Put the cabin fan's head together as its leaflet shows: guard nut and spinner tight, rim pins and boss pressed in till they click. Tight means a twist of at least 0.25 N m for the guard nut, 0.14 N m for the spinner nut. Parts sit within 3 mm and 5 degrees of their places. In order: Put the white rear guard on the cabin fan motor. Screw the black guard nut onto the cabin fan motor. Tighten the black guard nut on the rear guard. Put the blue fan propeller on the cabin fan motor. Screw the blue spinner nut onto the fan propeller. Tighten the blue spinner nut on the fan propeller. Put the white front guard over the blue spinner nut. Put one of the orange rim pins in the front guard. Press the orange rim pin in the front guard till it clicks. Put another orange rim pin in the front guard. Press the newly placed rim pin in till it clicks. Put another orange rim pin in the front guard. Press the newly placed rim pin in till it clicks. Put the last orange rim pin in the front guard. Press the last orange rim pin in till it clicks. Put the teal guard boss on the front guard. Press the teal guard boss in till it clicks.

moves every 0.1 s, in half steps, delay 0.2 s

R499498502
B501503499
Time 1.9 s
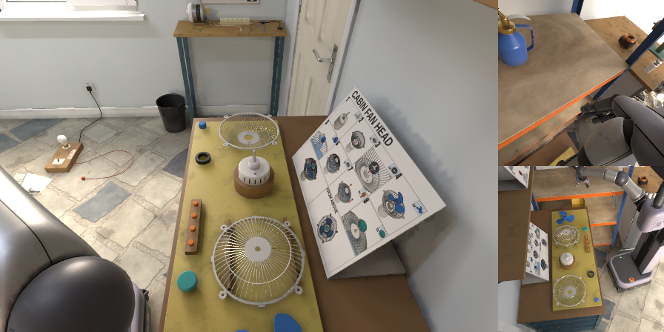C544 R473596247542589480414533462081t513490603i518589604m503589605r489590602e412543306

B503511496
B506521493
B509532490
B512542486
B514550483
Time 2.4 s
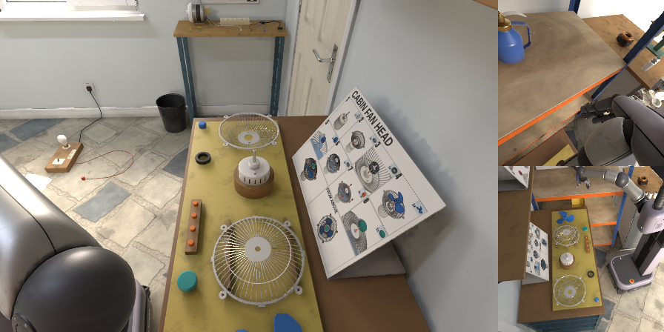C544 R471596252542589480413533463081t513490603i518589604m503589605r489590602e411543314

B516556481
B518560480
B519563479
B519564479
B518563479
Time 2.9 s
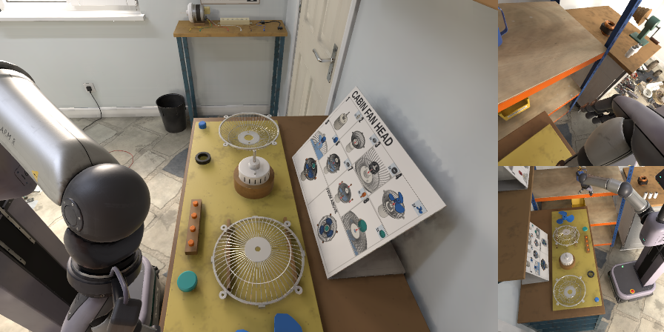C544 R468596273540589477411533469081t513490603i518589604m503589605r489590602e412543334

B517560480
B516555481
B514549484
B512541487
B509531490
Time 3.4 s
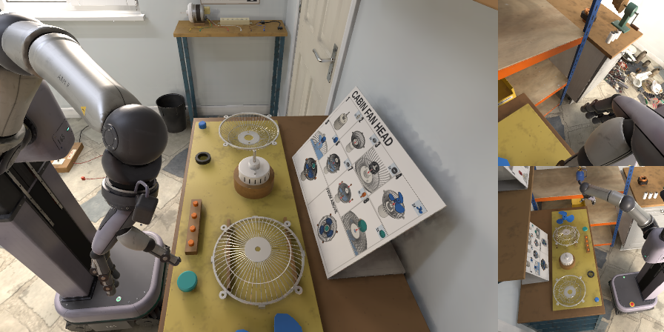C544 R465596297538589474409533476081t513490603i518589604m503589605r489590602e414543362

B506520493
B503510496
hold
hold
hold
